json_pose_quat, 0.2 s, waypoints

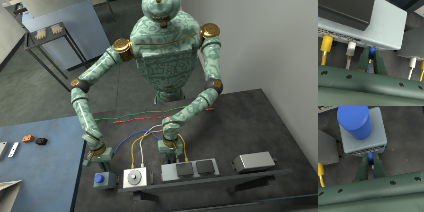R 656 -394 53, 54 0 -84, 0 -100 0, 14. L 655 -73 53, 53 -17 -83, 1 -98 21, 13. Base. Camera 826 -45 809, -56 -5 -83, 9 99 -12
{"right": {"position": [0.656, -0.394, 0.053], "rotation": [0.001, 0.960, -0.001, 0.279], "gripper": 0.014}, "left": {"position": [0.655, -0.073, 0.053], "rotation": [0.098, 0.957, 0.032, 0.272], "gripper": 0.013}, "base": [0.000, 0.000, 0.000]}

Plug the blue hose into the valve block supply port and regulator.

{"right": {"position": [0.655, -0.395, 0.053], "gripper": 0.025}, "left": {"gripper": 0.026}, "base": [0.000, 0.000, 0.001]}
